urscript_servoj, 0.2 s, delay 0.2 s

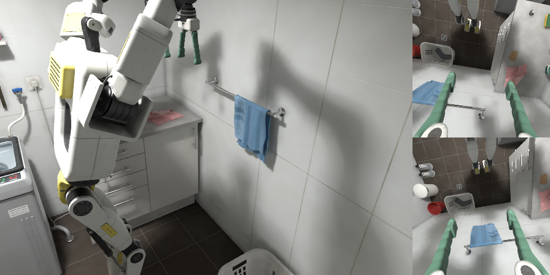R joints 166 7 -111 88 -84 60 163, 427 -78 1456, 0 0 -100, 0 100 0, 124. L joints 166 27 -121 101 -84 51 152, 449 247 1413, 0 0 -100, 0 100 0, 124. Torso joints 554. Camera -217 -1198 1776, 48 73 -48, 84 -54 1
servoj([2.8939, 0.1175, -1.9399, 1.5376, -1.4599, 1.0440, 2.8430]) # right
rq_move(0) # right
servoj([2.9004, 0.4654, -2.1120, 1.7656, -1.4599, 0.8940, 2.6549]) # left
rq_move(0) # left
set_torso([0.554])

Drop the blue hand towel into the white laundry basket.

servoj([2.9135, 0.1076, -1.9781, 1.5600, -1.3957, 1.0373, 2.8116]) # right
rq_move(27) # right
servoj([2.8997, 0.4668, -2.1121, 1.7670, -1.4593, 0.8932, 2.6556]) # left
